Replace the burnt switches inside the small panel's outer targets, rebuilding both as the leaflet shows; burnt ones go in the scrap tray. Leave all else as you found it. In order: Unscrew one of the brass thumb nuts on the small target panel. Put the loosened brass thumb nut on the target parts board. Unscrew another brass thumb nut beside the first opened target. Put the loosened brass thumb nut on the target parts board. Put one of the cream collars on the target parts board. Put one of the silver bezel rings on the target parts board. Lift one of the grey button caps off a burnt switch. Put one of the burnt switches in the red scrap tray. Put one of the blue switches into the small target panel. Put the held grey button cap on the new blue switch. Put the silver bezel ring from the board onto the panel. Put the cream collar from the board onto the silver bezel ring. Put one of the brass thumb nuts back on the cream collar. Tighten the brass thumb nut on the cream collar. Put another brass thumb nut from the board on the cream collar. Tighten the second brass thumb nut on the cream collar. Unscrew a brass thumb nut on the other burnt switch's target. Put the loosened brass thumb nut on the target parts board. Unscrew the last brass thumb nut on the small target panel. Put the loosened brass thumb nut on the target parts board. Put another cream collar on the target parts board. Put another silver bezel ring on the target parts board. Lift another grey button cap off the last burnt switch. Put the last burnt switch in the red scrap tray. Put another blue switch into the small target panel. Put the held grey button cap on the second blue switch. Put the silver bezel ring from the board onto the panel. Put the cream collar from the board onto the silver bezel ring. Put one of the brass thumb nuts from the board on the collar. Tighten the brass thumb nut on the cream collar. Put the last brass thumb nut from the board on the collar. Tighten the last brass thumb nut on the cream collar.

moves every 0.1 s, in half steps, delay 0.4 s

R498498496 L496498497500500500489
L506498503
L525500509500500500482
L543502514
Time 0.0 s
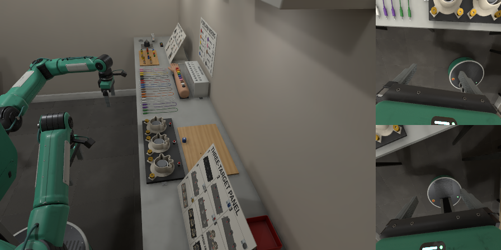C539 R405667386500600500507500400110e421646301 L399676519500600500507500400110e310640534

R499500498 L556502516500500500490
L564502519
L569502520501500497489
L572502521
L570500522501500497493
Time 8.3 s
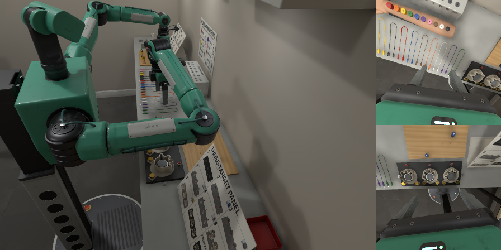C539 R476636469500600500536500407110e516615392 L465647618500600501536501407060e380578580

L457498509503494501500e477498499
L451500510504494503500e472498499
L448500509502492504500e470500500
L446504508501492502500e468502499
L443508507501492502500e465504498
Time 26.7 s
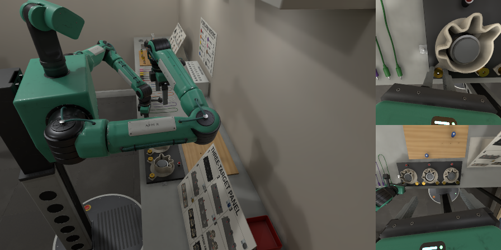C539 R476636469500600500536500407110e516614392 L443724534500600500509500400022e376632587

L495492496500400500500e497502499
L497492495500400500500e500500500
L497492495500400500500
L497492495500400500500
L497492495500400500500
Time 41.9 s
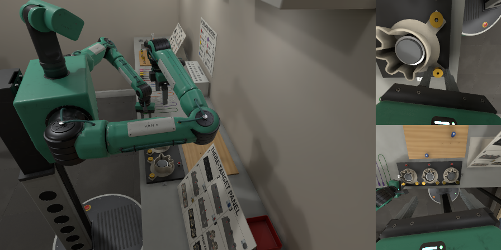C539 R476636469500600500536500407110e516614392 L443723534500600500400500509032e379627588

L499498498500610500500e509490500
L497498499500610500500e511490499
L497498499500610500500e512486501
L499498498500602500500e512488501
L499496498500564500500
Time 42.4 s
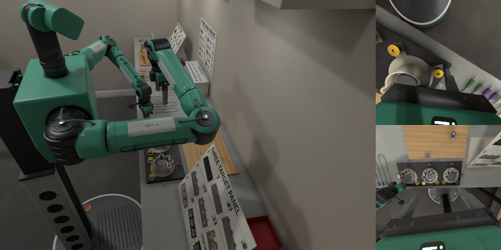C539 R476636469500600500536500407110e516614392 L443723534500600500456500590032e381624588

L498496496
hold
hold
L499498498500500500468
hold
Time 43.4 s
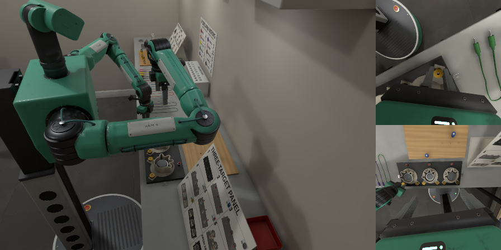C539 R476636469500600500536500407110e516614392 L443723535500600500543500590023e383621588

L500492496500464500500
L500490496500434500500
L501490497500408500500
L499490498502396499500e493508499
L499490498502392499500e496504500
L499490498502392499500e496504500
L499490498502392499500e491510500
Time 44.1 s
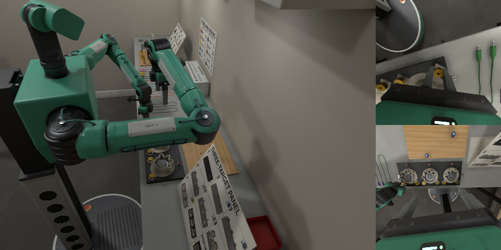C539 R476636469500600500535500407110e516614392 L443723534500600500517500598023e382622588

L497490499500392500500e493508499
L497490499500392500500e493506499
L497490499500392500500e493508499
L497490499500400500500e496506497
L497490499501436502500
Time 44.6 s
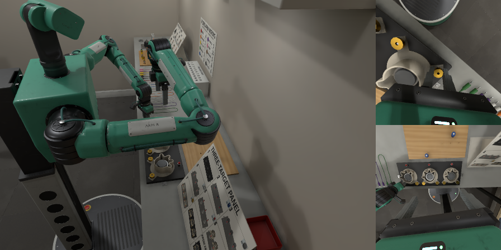C539 R476636469500600500535500406110e516614392 L443723534500600500427500569022e380625588

hold
hold
hold
L497492499503456501500
L497490499503412501500
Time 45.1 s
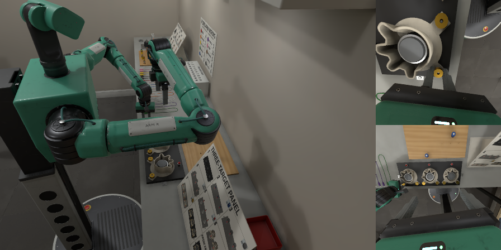C539 R476636469500600500535500407110e516614392 L443723534500600499401500489022e379627588

L497490499500396500500
L497490499500394500500e496504500
L496490497501392502500e498502501
L495490498501394502500e497504499
L495490498501394502500e496504500
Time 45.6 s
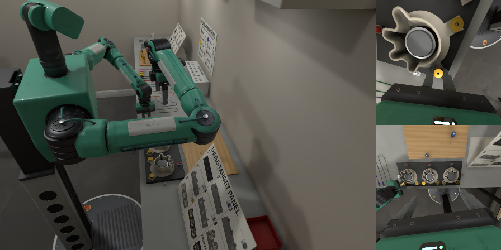C539 R476636469500600500536500407110e516614392 L443723534500600500410500457022e378628588

L495490498501394502500e496506500
L495490498501392502500e496506500
L495490498500392500500e496506500
L494490497500394500500e496506500
L494490497498392501500e495506498
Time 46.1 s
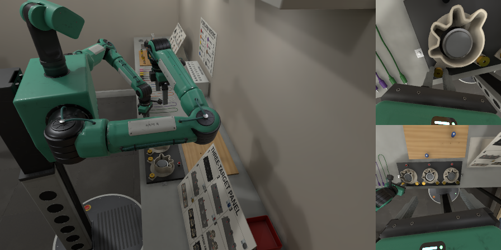C539 R476636469500600500536500407110e516614392 L443723534500600500485500401022e377630588

L495490494498394501500
L495490494498394501500
L495490494498394501500
L496490493500394500500
L496490493500394500500e500502500
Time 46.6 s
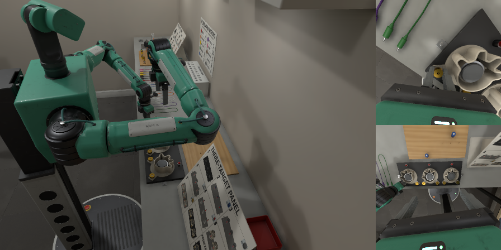C539 R476636469500600500535500407110e516614392 L443723535501600500575500434022e375632587

L496490493498400501500e502500499
L497490495498438501500
hold
hold
L499490494500500500500
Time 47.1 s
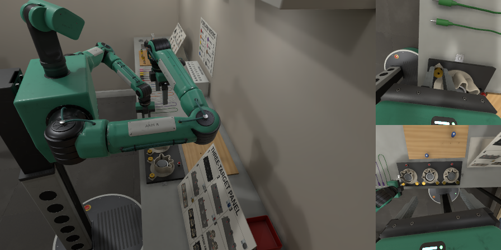C539 R476636469500600500536500407110e516614392 L443723535500600500594500535022e374635587

hold
hold
L499494494
L499496494
hold
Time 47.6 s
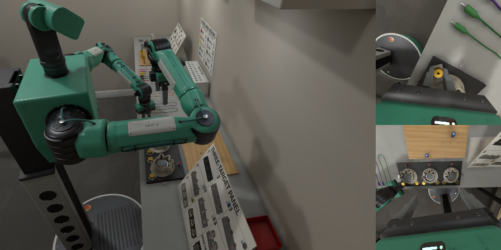C539 R476636469500600500535500407110e516614392 L443723535500600500585500552022e373635587

L499498494
hold
hold
L499498494500502500514
L499498494500502500510
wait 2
L497498499
hold
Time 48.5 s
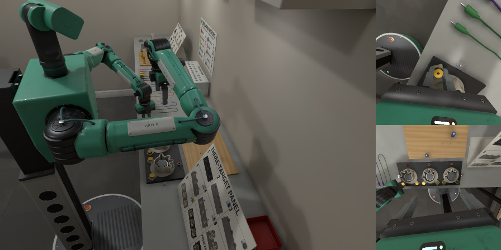C539 R476636469500600500535500407110e516614392 L443723534500600500585500552036e374635587

hold
hold
L499498498500546500500
L499498498500590500500
L499496498500608500500
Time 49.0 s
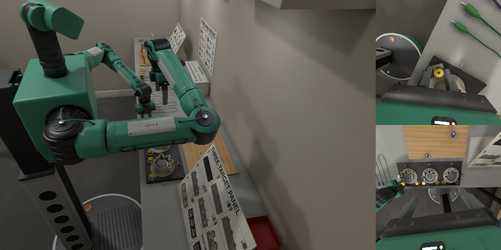C539 R476636469500600500535500407110e516614392 L443723534500600500586500552032e374635587

L499496498500610500500e508488503
L497498499500608500500e510486502
L499498498500610500500
L498498496500610500500
L498498496500610500500
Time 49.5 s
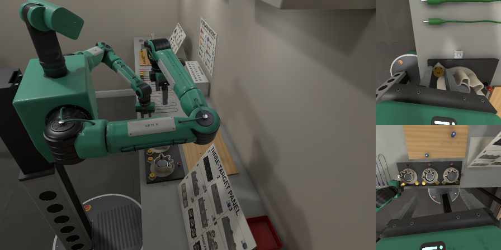C539 R476636469500600500536500407110e516614392 L443722534500600500600500491032e374634587

L499498498500610500500
L499498498500610500500e513486502
L498498496500608500500
L501498497500610500500
L499498498500610500500
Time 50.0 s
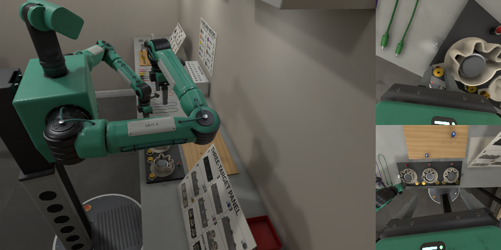C539 R476636469500600500536500407110e516614392 L443723534500600500545500411032e375632587

L499498498502610499500
L499498498502610499500e512490501
L499498498500608500500e513488500
L499498498500610500500e512488501
L499498498502610499500e510490502
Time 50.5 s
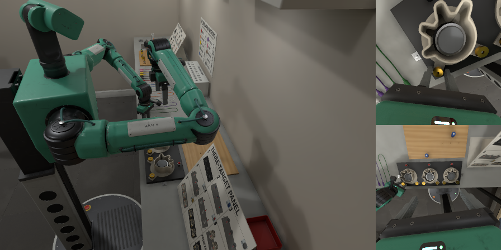C539 R476636469500600500535500407110e516614392 L443723534500600499448499415032e377630588

L499498498502610499500e512490501
L501498497500608500500
L500498496500610500500
L498496496500610500500
L496496497500608500500
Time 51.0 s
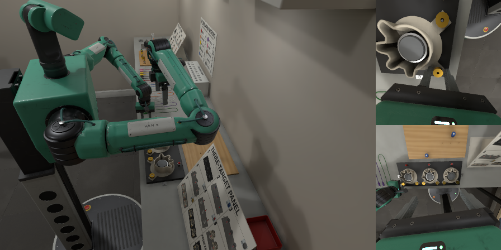C539 R476636469500600500535500407110e516615392 L443723534500600500400500500032e379627588

L499496498500608500500e512486501
L499498498500610500500e515486499
L499498498500610500500e513486500
L499500498500610500500e513488500
L499498498500602500500e511492499
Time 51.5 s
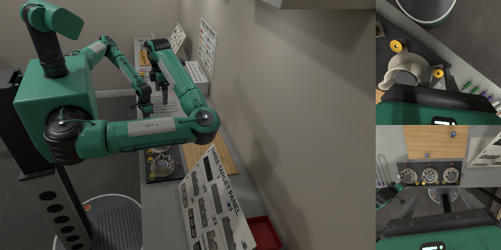C539 R476636469500600500536500407110e516614392 L443723534500600500447500585032e380625588

L499496498500564500500e507490501
L499498498500524500500
hold
L498498496
L496498497500498500468
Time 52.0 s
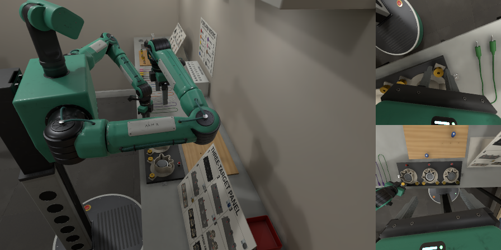C539 R476636469500600500535500407110e516614392 L443722534500600500539500592032e383621588

hold
L498498496
hold
hold
hold
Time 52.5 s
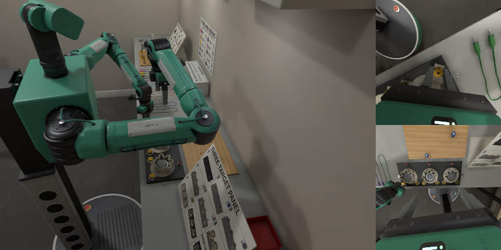C539 R476636469500600500535500407110e516614392 L443723534500600500543500590024e383620588

L498494496500484500500
L498490496500464500500
L498490496500434500500
L496490497502406499500
L496490497502392499500
L498490496500390500500e494504501
L498490496500390500500e496504500
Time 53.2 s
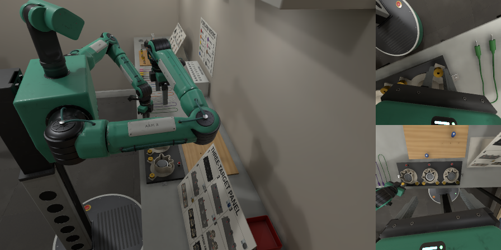C539 R476636469500600500535500407110e516614392 L443723534500600500526500597023e382622588

L499492498500390500500e494506501
L499492498500388500500e493510499
L499492498500390500500e493510499
L499492498500390500500e496506500
L497490499500390500500e496504500
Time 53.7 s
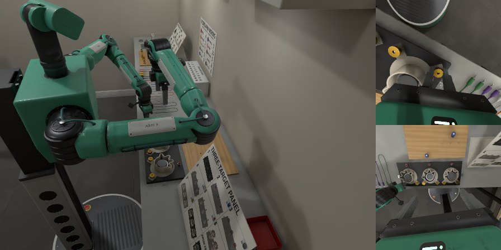C539 R476636469500600500535500407110e516614392 L443722534500600500433500574022e380624588

L497490499500390500500
L497490499500396500500
L496490497500436500500
hold
L496490497501496502500
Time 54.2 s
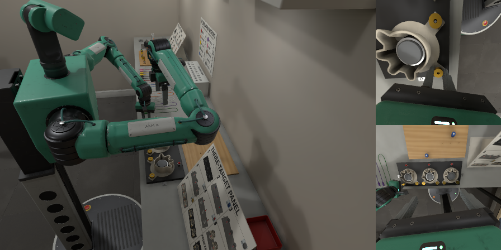C539 R476636469500600500535500407110e516615392 L443722534500600500400500492022e379626588

hold
hold
L496490497500458500500
L496490497500416500500
L496490497501396502500
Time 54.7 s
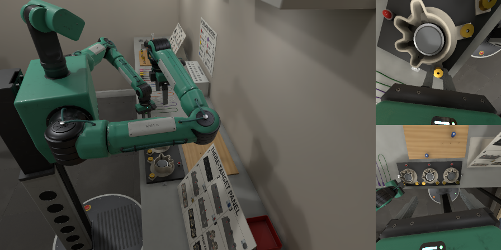C539 R476636469500600500536500407110e516614392 L443722534500600500416500445022e378628588

L497496499501396502500e502504499
L497498499501396502500e502504499
L496498497500396500500e499506498
L496498497500396500500e497508499
L496498497498396501500e496508500
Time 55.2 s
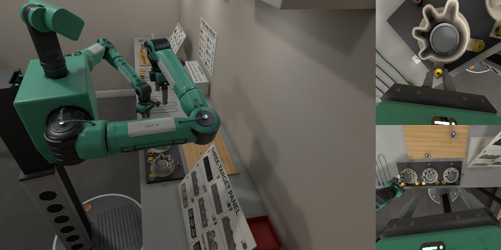C539 R476636469500600500536500407110e516614392 L443721534501600500453500412022e377629588

L496498497498394501500e497508499
L496498497500394500500
L496498497500396500500
L498498496500396500500
L498498496500396500500
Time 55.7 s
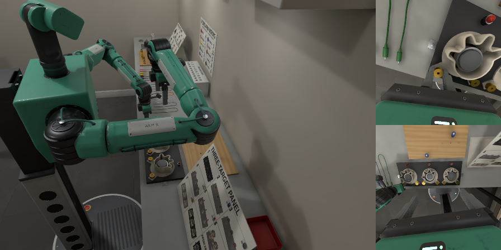C539 R476636469500600500536500407110e516615392 L443721534500600500555500416022e375631588

L497498495500394500500e502504499
L497498495500394500500
L497498495500402500500
L497498495498440501500
L497498495498478501500
